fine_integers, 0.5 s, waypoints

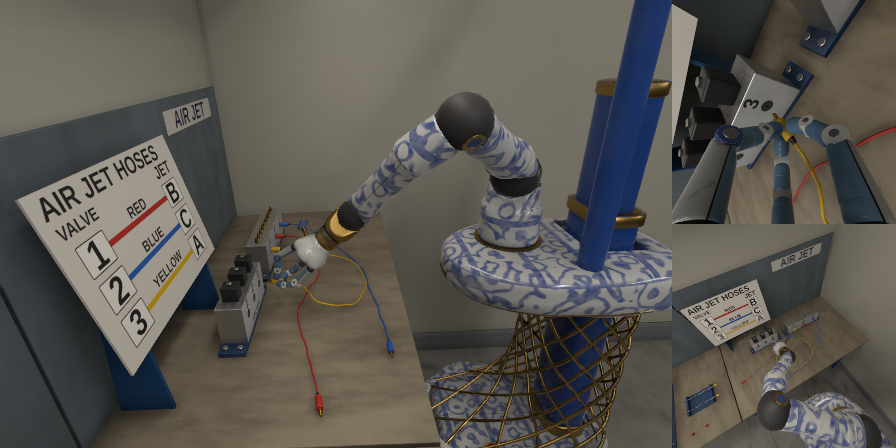R 639 81 73, 76 1 -65, -65 -2 -76, 8, tips 0 -10 143, 12 3 145, -12 4 145. Base. Camera 448 884 572, 5 -91 -41, -100 -3 -6
63859,8057,7251,-17287,16857,-7854,781,0,-1012,14320,1226,342,14486,-1232,367,14516,0,0,0

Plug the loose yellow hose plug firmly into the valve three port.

64654,8191,7112,-17554,16607,-7650,0,0,-760,14170,-23,41,13835,72,70,13867,0,2,1
